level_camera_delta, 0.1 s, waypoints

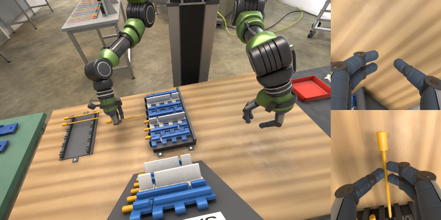R -263 532 407, -2 100 9, -17 -9 98, 2, tips 0 -10 145, 12 9 146, -12 9 146. L 270 454 302, -7 100 6, 76 9 -64, 25, tips 0 22 145, 12 -20 146, -12 -21 147. Base. Camera 576, -8 77 64, 100 10 0

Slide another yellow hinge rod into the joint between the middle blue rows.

R501499499500500500498t500505498i500497499m500497498 L499499500500500500501t500500500i500500500m500500500 B500500500
